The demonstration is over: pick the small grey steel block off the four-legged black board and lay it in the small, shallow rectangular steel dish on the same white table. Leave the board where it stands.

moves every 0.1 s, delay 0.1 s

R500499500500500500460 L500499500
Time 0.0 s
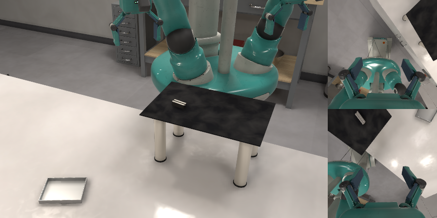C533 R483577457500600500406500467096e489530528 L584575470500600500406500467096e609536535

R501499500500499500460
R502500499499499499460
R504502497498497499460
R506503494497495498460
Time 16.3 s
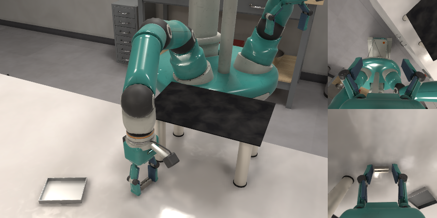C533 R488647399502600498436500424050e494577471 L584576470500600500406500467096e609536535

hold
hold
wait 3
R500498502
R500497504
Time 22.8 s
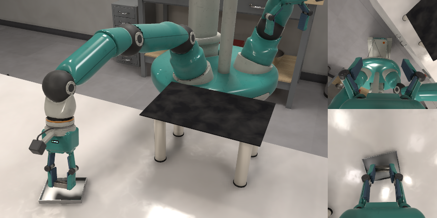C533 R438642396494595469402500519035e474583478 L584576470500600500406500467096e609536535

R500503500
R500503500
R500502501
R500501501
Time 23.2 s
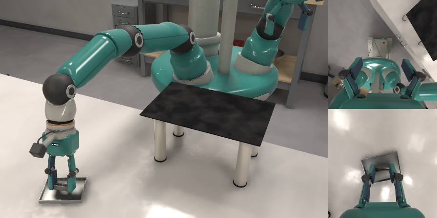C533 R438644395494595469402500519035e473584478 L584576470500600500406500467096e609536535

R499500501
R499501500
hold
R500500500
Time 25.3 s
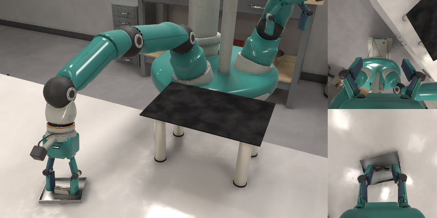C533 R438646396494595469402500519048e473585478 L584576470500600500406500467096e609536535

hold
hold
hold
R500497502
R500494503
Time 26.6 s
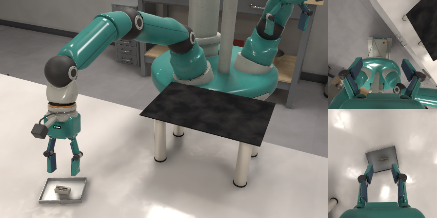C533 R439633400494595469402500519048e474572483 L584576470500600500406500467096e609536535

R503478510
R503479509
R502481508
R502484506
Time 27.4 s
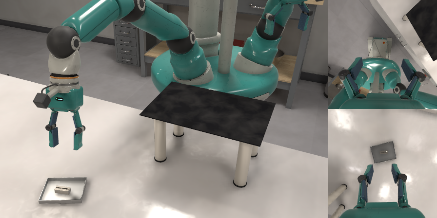C533 R441620406494595469402500519048e475562489 L584576470500600500406500467096e609536535

hold
hold
hold
hold
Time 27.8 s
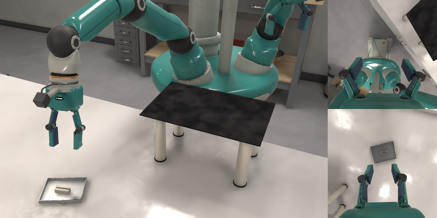C533 R442619406494595469402500519048e475562489 L584576470500600500406500467096e609536535

hold
hold
hold
R500498501
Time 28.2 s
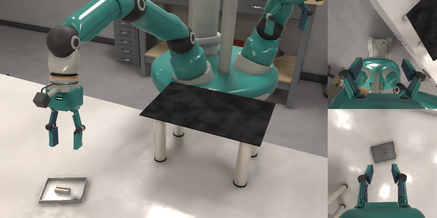C533 R442619406494595469402500519048e475562489 L584576470500600500406500467096e609536535

done
